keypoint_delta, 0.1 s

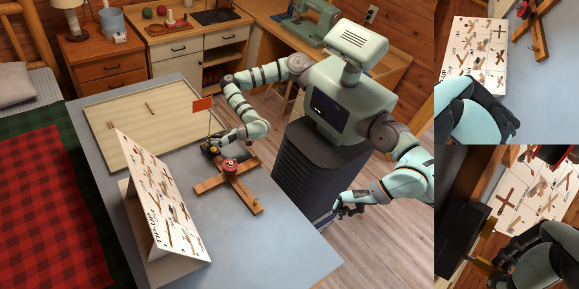R 26 832 793, -85 31 43, -49 -12 -87, 8, tips 13 25 105, 19 44 105, 5 46 105. L 400 711 395, -11 94 -32, 95 0 -31, 0, tips 18 -37 68, 15 -40 105, 5 -37 63. Base. Camera 913, 5 74 67, 100 -7 0

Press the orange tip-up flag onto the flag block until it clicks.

R500503500497500493505502506t502511497i498493497m500497498 L500500500t500500500i499500500m500500500 B500500500
